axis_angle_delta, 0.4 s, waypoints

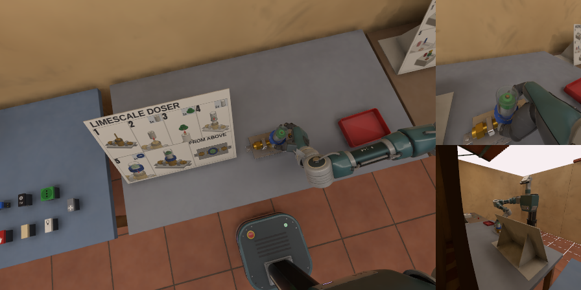R 509 -18 72, 35 42 -84, 76 -65 0, 50, tips 14 15 124, 25 79 125, 6 81 126, -10 43 56, -22 42 51. Base. Camera 329 243 832, 27 -6 -96, -25 -97 -1

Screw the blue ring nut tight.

position: -0.1 -0.2 -0.1; rotation: -0.06 0.12 -0.99 0.9; gripper: 5.7; thumb: -0.1 -0.4 0.0; index: 0.0 0.4 0.0; middle: 0.0 0.4 0.0; ring: 0.0 -0.1 0.0; little: 0.1 0.0 0.0
base: 0.0 0.0 0.0
